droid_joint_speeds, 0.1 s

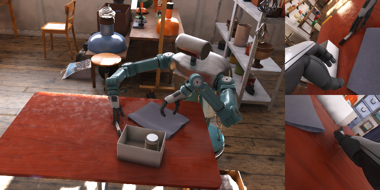R joints 105 31 -70 69 92 -53 -26, 769 -121 718, 15 13 -98, 55 81 19, 30, tips 55 104 74, 27 143 97, 4 153 102. L joints 107 41 -42 104 69 -95 25, 655 197 883, 8 -3 -100, -90 42 -9, 45, tips 15 -17 124, 21 -77 125, 4 -77 125. Torso joints 11. Camera 1559 921 1684, -59 -61 -52, -74 67 5

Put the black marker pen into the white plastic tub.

[-0.03, 0.05, 0.10, -0.08, 0.19, -0.16, -0.40, 0.70, 0.000, 0.000, 0.000, 0.000, 0.000, 0.000, 0.000, 0.000, 0.000, 0.00, 0.00, 0.00, 0.00, 0.00, 0.00, 0.00, 0.53, 0.000, 0.000, 0.000, 0.000, 0.000, 0.000, 0.000, 0.000, 0.000, 0.000]
